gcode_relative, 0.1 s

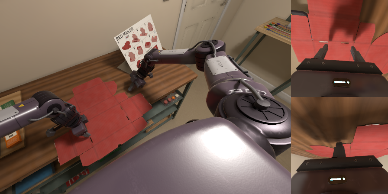R 581 -231 891, 13 60 -79, -99 7 -11, 0. L 472 109 910, 10 0 -100, 99 1 10, 76. Base. Head -34 56. Camera 116 -43 1522, 46 -31 -83, -56 -83 0

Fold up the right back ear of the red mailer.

T1 G91 G1 X-0.1 Y0.4 Z0.1
T2 G91 G1 X-11.5 Y-19.5 Z-4.2 A-0.1 B1.3 C0.0 S84.2
